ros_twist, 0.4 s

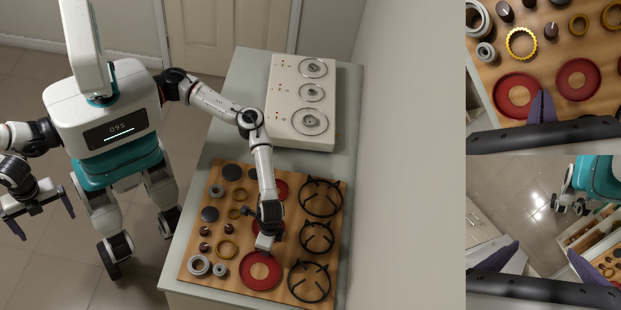R 330 -292 283, 0 0 -100, 0 100 0, 128. L 611 272 32, 0 0 -100, -64 77 0, 3. Base. Camera 1138 -163 1452, -52 30 -80, 50 87 0

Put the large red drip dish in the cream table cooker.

right_twist: {linear: {x: 0.000, y: 0.000, z: 0.000}, angular: {x: 0.00, y: 0.00, z: 0.00}}
right_gripper: {position: 0.128}
left_twist: {linear: {x: -0.074, y: 0.072, z: 0.095}, angular: {x: 0.00, y: 0.01, z: 0.10}}
left_gripper: {position: 0.000}
cmd_vel: {linear: {x: 0.000, y: 0.000}, angular: {z: 0.000}}
